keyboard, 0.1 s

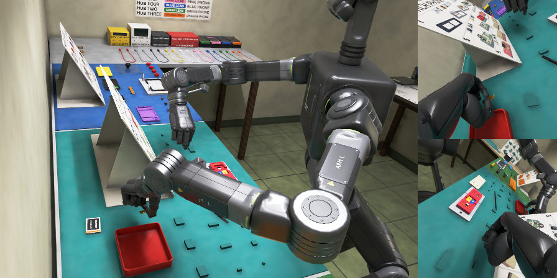R -13 573 1008, 0 100 1, 38 0 -92, 0, tips 21 44 80, 18 48 125, 6 44 75, -10 40 66, -23 38 60. L -92 590 682, 0 100 1, 62 1 -79, 0, tips 17 -36 106, 19 -56 108, 7 -45 67, -10 -41 60, -22 -41 54. Base. Camera 634, 6 47 88, 99 -12 0

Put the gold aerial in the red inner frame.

L> d12 r1 w4 e1
